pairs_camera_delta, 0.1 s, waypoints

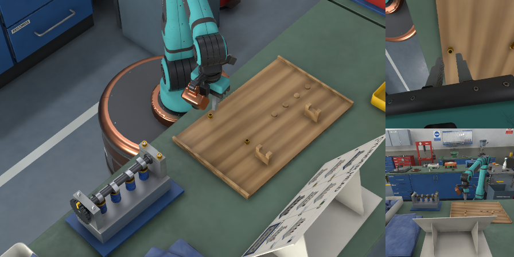R 54 -77 1971, 2 64 77, 82 43 -38, 25. Camera 1533, -2 -64 -77

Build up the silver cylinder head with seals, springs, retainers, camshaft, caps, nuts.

position x=+0 y=+13 z=+15 rotation rx=-0.4 ry=-6.8 rz=-8.6
